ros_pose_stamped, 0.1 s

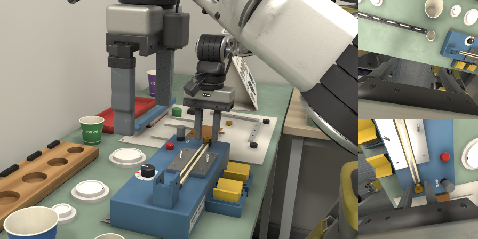R 336 -76 907, 0 0 -100, 100 -2 0, 29. L 302 394 1112, 0 0 -100, 0 -100 0, 110. Base. Camera 122 837 1261, 28 -90 -32, -95 -31 4
right_pose: {position: {x: 0.3365, y: -0.0761, z: 0.9070}, orientation: {x: -0.716, y: -0.698, z: 0.001, w: 0.002}}
right_gripper: {position: 0.0288}
left_pose: {position: {x: 0.3024, y: 0.3936, z: 1.1120}, orientation: {x: 1.000, y: 0.001, z: 0.000, w: 0.001}}
left_gripper: {position: 0.1100}
base: {forward: 0.0000, left: 0.0000, turn_left: 0.000}

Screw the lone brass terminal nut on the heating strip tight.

right_pose: {position: {x: 0.3333, y: -0.0765, z: 0.9070}, orientation: {x: -0.537, y: -0.844, z: 0.001, w: 0.002}}
left_pose: {position: {x: 0.3026, y: 0.3933, z: 1.1123}, orientation: {x: 1.000, y: 0.001, z: 0.000, w: 0.000}}
